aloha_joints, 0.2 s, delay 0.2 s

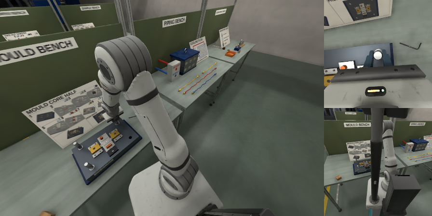R joints -21 24 122 -9 12 13, 550 178 113, 37 11 -92, 27 -96 0, 24. Torso joints 533. Base. Head -29 47. Camera -6 112 714, 60 -33 -73, -48 -88 0
[-0.362, 0.417, 2.126, -0.149, 0.209, 0.224, 0.22, 0.533, 0.000, 0.000, 0.000, -0.501, 0.818]

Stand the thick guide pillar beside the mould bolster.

[-0.362, 0.420, 2.127, -0.157, 0.202, 0.232, 0.33, 0.533, 0.000, 0.000, -0.001, -0.500, 0.820]
